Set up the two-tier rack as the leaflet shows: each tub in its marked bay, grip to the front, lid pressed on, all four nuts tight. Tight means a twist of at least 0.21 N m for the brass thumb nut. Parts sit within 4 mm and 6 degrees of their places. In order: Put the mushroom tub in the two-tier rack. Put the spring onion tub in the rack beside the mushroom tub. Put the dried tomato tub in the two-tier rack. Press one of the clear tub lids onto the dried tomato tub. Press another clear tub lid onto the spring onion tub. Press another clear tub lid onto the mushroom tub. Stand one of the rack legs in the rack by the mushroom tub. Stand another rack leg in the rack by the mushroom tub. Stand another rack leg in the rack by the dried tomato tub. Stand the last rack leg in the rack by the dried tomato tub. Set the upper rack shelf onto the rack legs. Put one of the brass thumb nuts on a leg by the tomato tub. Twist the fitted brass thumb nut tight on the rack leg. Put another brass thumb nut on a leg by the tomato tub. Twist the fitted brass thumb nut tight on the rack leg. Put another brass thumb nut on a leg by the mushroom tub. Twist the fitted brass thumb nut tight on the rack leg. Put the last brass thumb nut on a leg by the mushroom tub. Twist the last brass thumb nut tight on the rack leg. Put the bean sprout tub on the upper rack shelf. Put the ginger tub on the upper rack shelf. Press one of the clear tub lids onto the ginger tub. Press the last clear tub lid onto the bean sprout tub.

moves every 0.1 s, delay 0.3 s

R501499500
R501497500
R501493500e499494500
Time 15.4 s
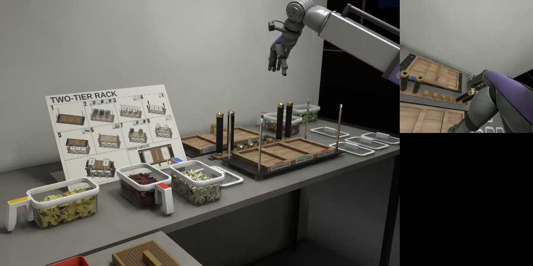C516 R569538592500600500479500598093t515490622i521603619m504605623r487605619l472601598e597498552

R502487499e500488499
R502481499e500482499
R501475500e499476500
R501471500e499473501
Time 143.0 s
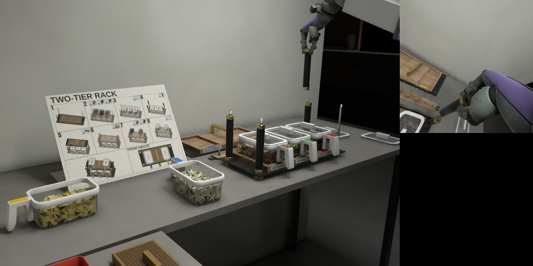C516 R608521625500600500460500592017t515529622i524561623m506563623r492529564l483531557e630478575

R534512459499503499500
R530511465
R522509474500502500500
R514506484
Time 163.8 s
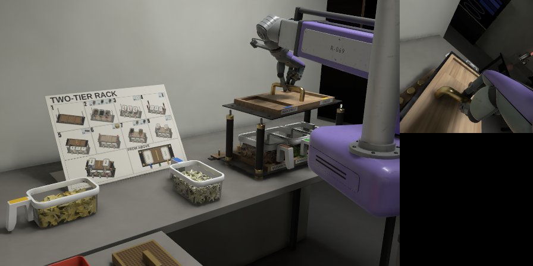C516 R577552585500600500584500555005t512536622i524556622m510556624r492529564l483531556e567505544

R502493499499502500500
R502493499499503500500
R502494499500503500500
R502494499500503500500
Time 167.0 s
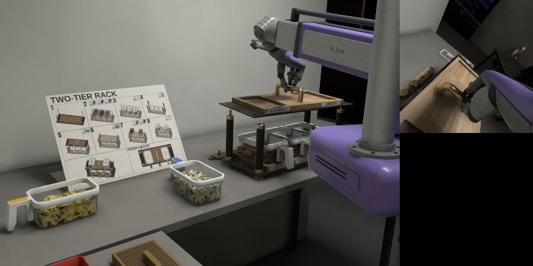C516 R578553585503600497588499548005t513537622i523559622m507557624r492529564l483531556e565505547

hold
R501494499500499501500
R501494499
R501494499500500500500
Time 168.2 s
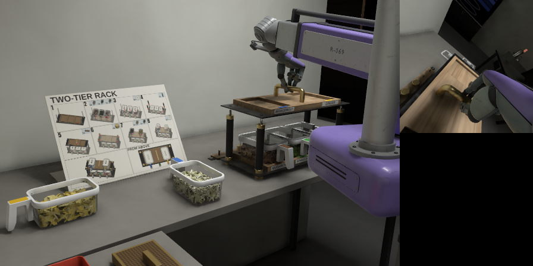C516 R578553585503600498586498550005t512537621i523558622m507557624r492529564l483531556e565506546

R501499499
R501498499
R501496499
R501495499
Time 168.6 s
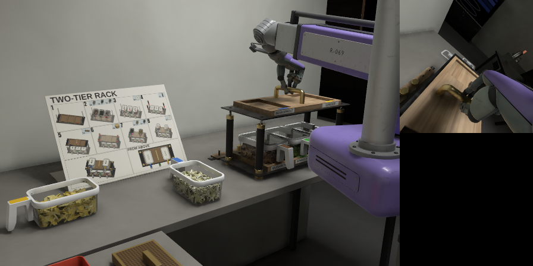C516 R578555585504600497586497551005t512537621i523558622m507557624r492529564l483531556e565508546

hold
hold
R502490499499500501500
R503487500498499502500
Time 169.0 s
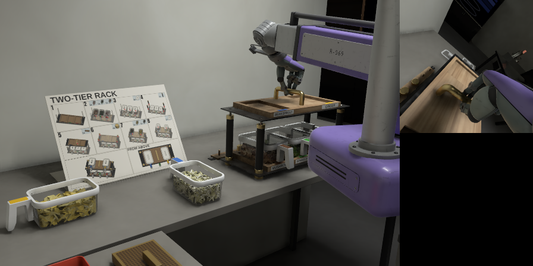C516 R578556585504600498586497551005t512537621i523558622m507557624r492529564l483531556e565508546

R504488500t503525488m498484492
R503492500499498502500
R502494499499497501500
R501494499499497501500
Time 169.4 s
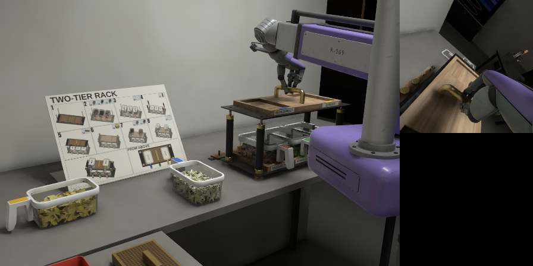C516 R579554585503600496586500551005t512537621i523558622m507557624r492529564l483531556e566506547

R501494499500497500500
R501495499500497500500
R501495499500500500500
R500496499501503499500
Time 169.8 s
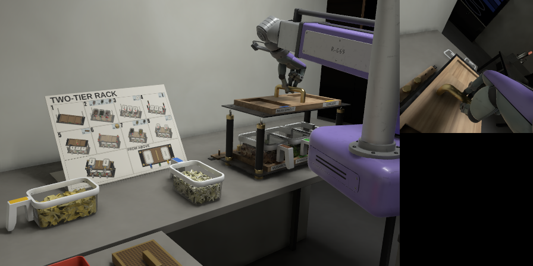C516 R579553585502600495584501555005t512537622i523558622m507556624r492529564l483531556e567506546

R500496499502505498500
R500496498501505498500
R501495498501504499500
R501495499501502499500
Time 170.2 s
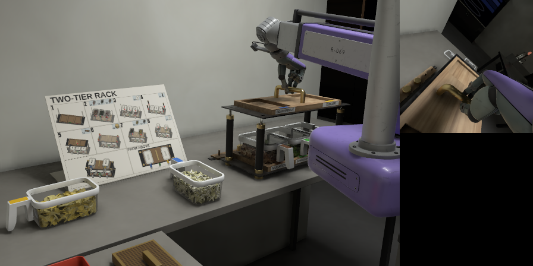C516 R578554585503600497585499552005t512537622i523558622m507557624r492529564l483531556e566507546

R501496499500499499500
R500496499500496499500
R500496498
R501496499500500500500
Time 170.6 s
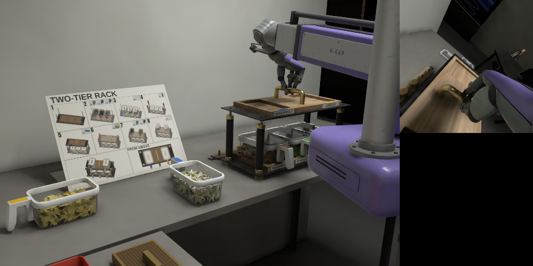C516 R578555585505600497587497550005t512537622i523558622m507557624r492529564l483531556e565508546

hold
R502495499500501501500
hold
hold
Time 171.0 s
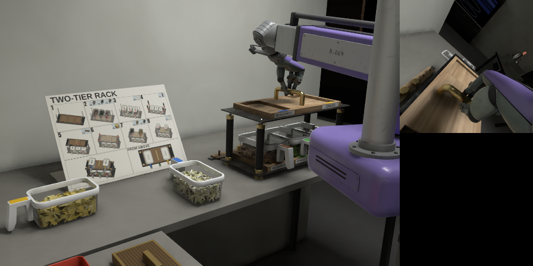C516 R578556585505600497586497551005t512537622i523558622m507557624r492529564l483531556e565509546

R501494500
hold
hold
hold
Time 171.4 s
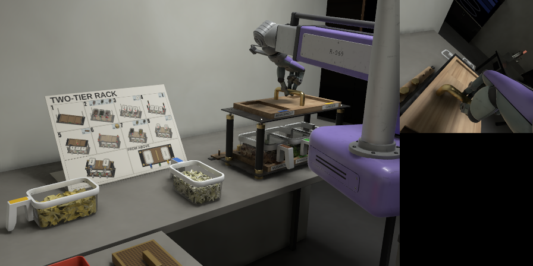C516 R578556585504600498586497551005t512537622i523558622m507557624r492529564l483531556e565509546

R501498499
R501506499t501519491i500494498m498488494r500500499
R501507499t500507497i500498499m499496498r500500499
R501503499t500499500i500501500m501500500r499500500
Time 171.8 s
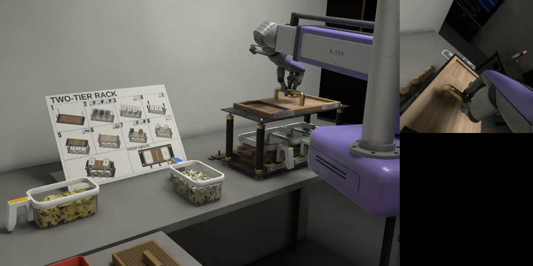C516 R578556585504600498586497551005t512537622i523558622m507557624r492529564l483531556e565509546

R501499499m501501500r499500500
Rt500499500m501501500r500500499
R501499499i500501501m500501500r500500499
Rt500497500i500503501m500503500
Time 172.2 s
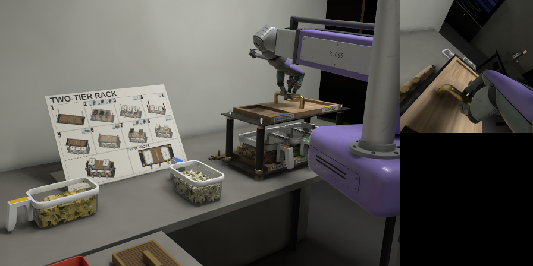C516 R578559585505600498586497551008t512535622i524559622m507558624r492529564l483531556e565511546

Rt501494500i500506501m500508499r500500503l500500502
Rt502491500i500509501m500510499l500500508
Rt503490500i500512500m499511499r499501509l500500510
Rt502492500i500510500m499508499l500501510
hold
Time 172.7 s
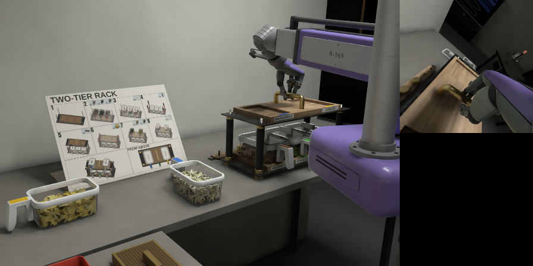C516 R578559585505600498586497551017t512531622i524563623m507563624r492529565l483531557e565511546

Ri500501499r500501503l500501504
Rr500501503
Rt501500500r500501503l500501502
Rl500501502
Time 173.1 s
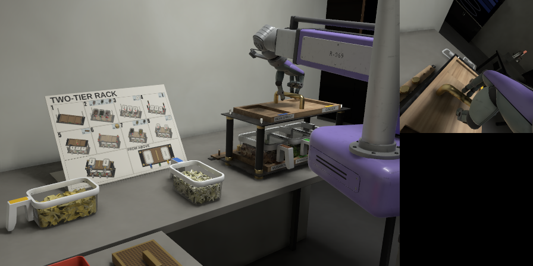C516 R578559585505600498586497551036t514522622i524574623m506573623r491530574l482532567e565511546

R502499500
hold
Rl500500501
hold
hold
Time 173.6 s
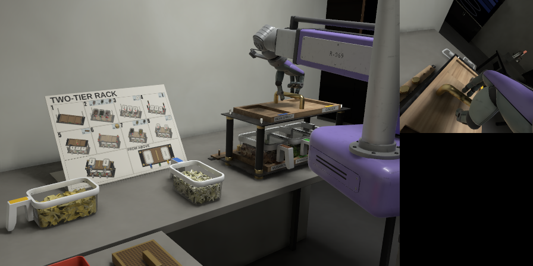C516 R578559585505600498586497551036t515522622i524573623m506573623r491531578l482533569e565511546

R501489500
R501477500t500498500i500501500m500501500
R499470504500501500500
R495470511500502500500
R487483526500504500500m500501500
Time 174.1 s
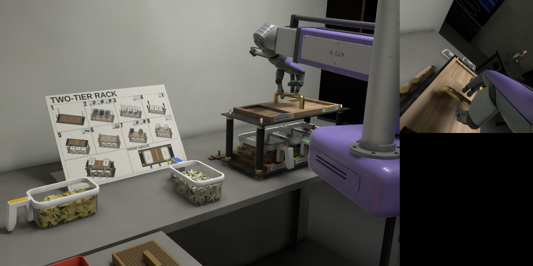C516 R578555585505600498586497551036t515522622i524574623m506573623r491531578l481532570e565508546

R480498540500506500500
R477509546500507501500
R477514546501507501500
R479523541501508501500
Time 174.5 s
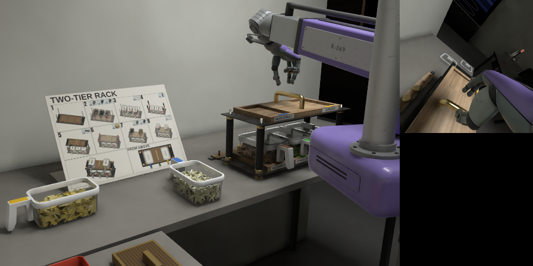C516 R573548595505600497589497546039t515520622i524574623m506575623r491531578l481532570e559502558

R481533536501508501500
R484538533501508501500
R486541530501508500500
R490545521500510499500
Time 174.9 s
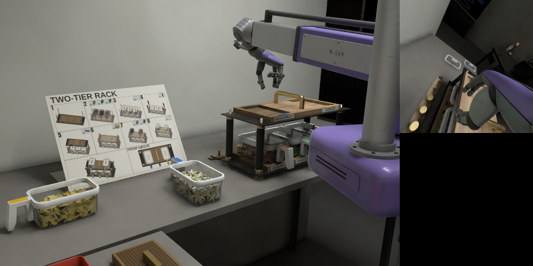C516 R564558613503600497593498536039t515520622i524574623m506575623r491531578l481532570e549509579

R495549511499513498500
R501551501498515498500
R505552495498516498500
R507550492500514499500
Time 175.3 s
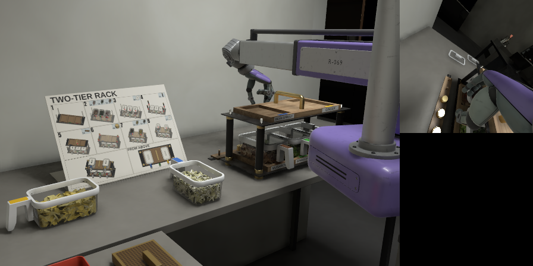C516 R559577623505600496598496521039t515520622i524574623m506575623r491531578l481532570e542526593

R506545493503511502500
R505535494505508504500
R504523496506504504500
R502511497504502503500
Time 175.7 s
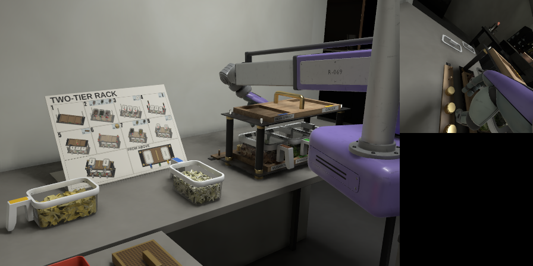C516 R561598620504600495600496501039t515520622i524574623m506575623r491531578l481532570e542545596

hold
R501499500
hold
hold
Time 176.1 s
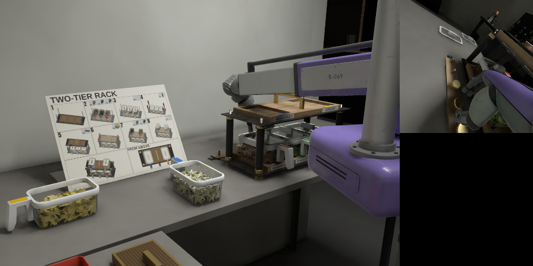C516 R562605620500600500600500496039t515520622i524574623m506575623r491531578l481532570e544550594

R502505499
R502511499t500502500i500499500m500499500
R502514500t500505500i500496500m500495500
R502512500
R501507499t500504500i500496500m500495500
